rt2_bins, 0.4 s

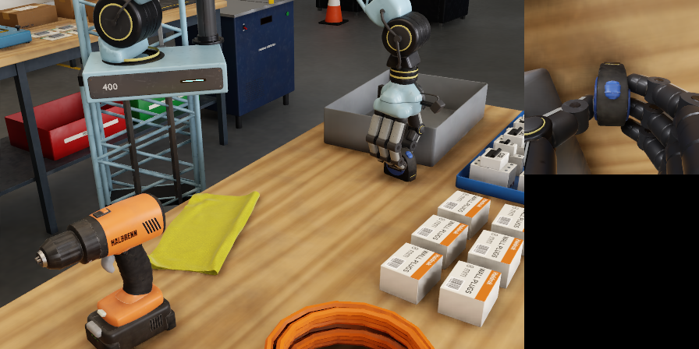R 439 596 54, 0 0 -100, 52 -85 0, 27, tips 0 -26 175, 30 24 178, 0 24 178, -30 24 178. Camera 1695 116 641, -89 12 -43, 14 99 -3

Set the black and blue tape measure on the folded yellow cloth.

0 129 127 132 128 128 128 236 128 128 128 128 126 127 128 126 128 128 126 127
